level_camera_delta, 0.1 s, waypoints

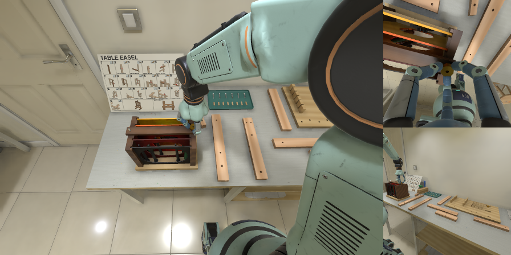R 6 509 336, 0 100 0, 98 0 -22, 21, tips 0 -18 147, 17 9 146, -16 10 147. Base. Camera 742, 0 84 55, 100 0 0

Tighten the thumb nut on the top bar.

R501500499500530500485t500508497i491497496m508495496 B500500500
